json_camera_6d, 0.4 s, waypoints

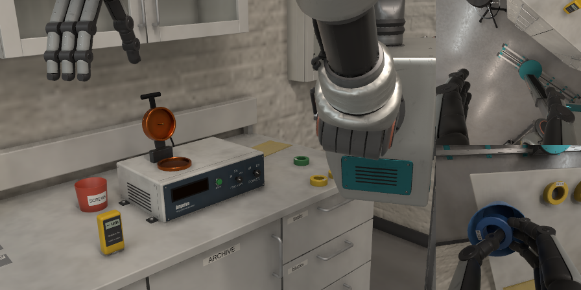R 500 -14 1826, -5 98 21, -78 10 -62, 12, tips 0 -15 146, 23 8 144, 0 15 145, -23 6 144. L -155 -116 646, 5 95 29, 38 -29 88, 126, tips 0 76 145, 23 -74 147, 0 -74 147, -23 -74 147. Base. Camera 639, -5 -95 -29
{"right": {"position": [0.500, -0.014, 1.826], "rotation": [0.625, 0.198, -0.755, -0.779, 0.095, -0.620], "gripper": 0.012, "thumb": [0.000, -0.015, 0.146], "index": [0.023, 0.008, 0.144], "middle": [0.000, 0.015, 0.145], "ring": [-0.023, 0.006, 0.144]}, "left": {"position": [-0.155, -0.116, 0.646], "rotation": [-0.923, -0.069, 0.379, 0.382, -0.289, 0.878], "gripper": 0.126, "thumb": [0.000, 0.076, 0.145], "index": [0.023, -0.074, 0.147], "middle": [0.000, -0.074, 0.147], "ring": [-0.023, -0.074, 0.147]}, "base": [0.000, 0.000, 0.000]}

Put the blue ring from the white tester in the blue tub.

{"right": {"position": [0.500, -0.009, 1.827], "rotation": [0.625, 0.202, -0.754, -0.778, 0.090, -0.622], "gripper": 0.000, "thumb": [0.000, -0.002, 0.141], "index": [0.023, 0.001, 0.142], "middle": [0.000, 0.008, 0.143], "ring": [-0.023, -0.001, 0.141]}, "left": {"position": [-0.155, -0.115, 0.646], "rotation": [-0.923, -0.069, 0.379, 0.382, -0.289, 0.878], "gripper": 0.126, "thumb": [0.000, 0.076, 0.145], "index": [0.023, -0.074, 0.147], "middle": [0.000, -0.074, 0.147], "ring": [-0.023, -0.074, 0.147]}, "base": [0.000, 0.000, 0.000]}
